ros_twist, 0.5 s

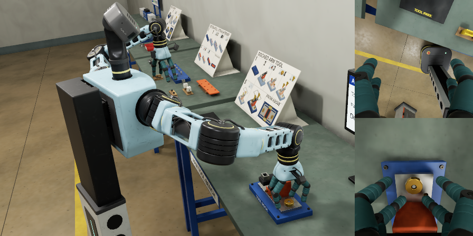R 342 -457 54, 0 0 -100, -95 30 0, 68, tips 19 -42 131, 19 43 131, -19 21 131, -19 -21 131. L 381 327 280, 0 0 -100, 0 -100 0, 112, tips 19 66 131, 19 -66 131, -19 -66 131, -19 66 131. Base. Camera -408 -1186 807, 44 80 -40, 85 -52 -12

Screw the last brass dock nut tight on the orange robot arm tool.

right_twist: {linear: {x: 0.008, y: -0.029, z: -0.005}, angular: {x: 0.01, y: -0.01, z: 0.71}}
right_gripper: {position: 0.039}
right_thumb: {thumb_x: 0.000, thumb_y: 0.023, thumb_z: 0.000}
right_index: {index_x: 0.000, index_y: -0.026, index_z: -0.001}
right_middle: {middle_x: 0.000, middle_y: -0.011, middle_z: -0.002}
right_ring: {ring_x: 0.000, ring_y: 0.010, ring_z: -0.002}
left_twist: {linear: {x: 0.000, y: 0.000, z: 0.000}, angular: {x: 0.00, y: 0.00, z: 0.00}}
left_gripper: {position: 0.112}
left_thumb: {thumb_x: 0.000, thumb_y: 0.000, thumb_z: 0.000}
left_index: {index_x: 0.000, index_y: 0.000, index_z: 0.000}
left_middle: {middle_x: 0.000, middle_y: 0.000, middle_z: 0.000}
left_ring: {ring_x: 0.000, ring_y: 0.000, ring_z: 0.000}
cmd_vel: {linear: {x: 0.000, y: 0.000}, angular: {z: 0.000}}
